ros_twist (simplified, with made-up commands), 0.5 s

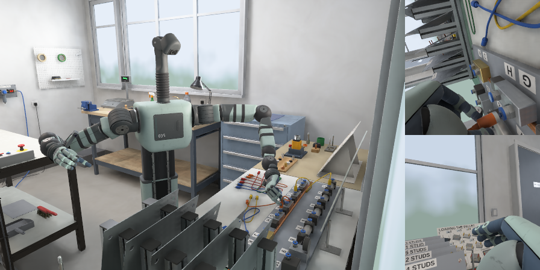R 447 -390 322, 56 72 -41, 81 -37 45, 81, tips 13 -10 103, 18 89 104, 3 90 105, -11 90 102. L 568 326 83, 77 21 -60, -35 93 -13, 6, tips 15 -25 105, 13 -50 105, 6 -38 53, -8 -36 46. Base. Camera 1384 -378 632, -89 39 -25, 40 91 -1

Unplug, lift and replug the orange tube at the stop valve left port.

right_twist: {linear: {x: 0.000, y: 0.000, z: 0.000}, angular: {x: 0.00, y: 0.00, z: 0.00}}
right_gripper: {position: 0.081}
right_thumb: {thumb_x: 0.000, thumb_y: 0.000, thumb_z: 0.000}
right_index: {index_x: 0.000, index_y: 0.000, index_z: 0.000}
right_middle: {middle_x: 0.000, middle_y: 0.000, middle_z: 0.000}
right_ring: {ring_x: 0.000, ring_y: 0.000, ring_z: 0.000}
left_twist: {linear: {x: 0.000, y: -0.001, z: -0.001}, angular: {x: 0.00, y: 0.00, z: 0.00}}
left_gripper: {position: 0.013}
left_thumb: {thumb_x: -0.004, thumb_y: 0.004, thumb_z: 0.000}
left_index: {index_x: -0.002, index_y: -0.008, index_z: 0.000}
left_middle: {middle_x: -0.002, middle_y: 0.000, middle_z: 0.014}
left_ring: {ring_x: 0.000, ring_y: 0.004, ring_z: 0.018}
cmd_vel: {linear: {x: 0.000, y: 0.000}, angular: {z: 0.000}}
